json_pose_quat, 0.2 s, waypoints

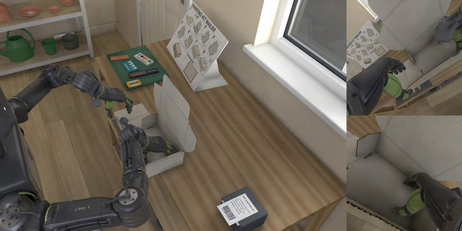R 532 -42 817, 1 1 -100, 100 4 1, 74, tips 15 3 124, 20 91 126, 3 93 125, -12 94 122, -27 95 107. L 464 163 905, 5 -1 -100, -100 6 -5, 62, tips 15 -8 124, 21 -85 125, 4 -86 125, -12 -86 122, -28 -88 109. Base. Camera 215 -768 1843, 34 62 -71, 89 -46 2
{"right": {"position": [0.532, -0.042, 0.817], "rotation": [0.000, 0.692, 0.722, 0.005], "gripper": 0.074, "thumb": [0.015, 0.003, 0.124], "index": [0.020, 0.091, 0.126], "middle": [0.003, 0.093, 0.125], "ring": [-0.012, 0.094, 0.122], "little": [-0.027, 0.095, 0.107]}, "left": {"position": [0.464, 0.163, 0.905], "rotation": [0.017, -0.686, 0.727, -0.020], "gripper": 0.062, "thumb": [0.015, -0.008, 0.124], "index": [0.021, -0.085, 0.125], "middle": [0.004, -0.086, 0.125], "ring": [-0.012, -0.086, 0.122], "little": [-0.028, -0.088, 0.109]}, "base": [0.000, 0.000, 0.000]}

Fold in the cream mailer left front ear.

{"right": {"position": [0.530, -0.043, 0.803], "rotation": [-0.002, 0.690, 0.724, -0.001], "gripper": 0.076, "thumb": [0.015, 0.003, 0.125], "index": [0.021, 0.092, 0.126], "middle": [0.004, 0.092, 0.125], "ring": [-0.012, 0.093, 0.121]}, "left": {"position": [0.477, 0.177, 0.847], "rotation": [0.011, -0.688, 0.726, -0.011], "gripper": 0.063, "thumb": [0.015, -0.007, 0.124], "index": [0.021, -0.086, 0.125], "middle": [0.003, -0.086, 0.125], "ring": [-0.013, -0.086, 0.121], "little": [-0.028, -0.087, 0.109]}}
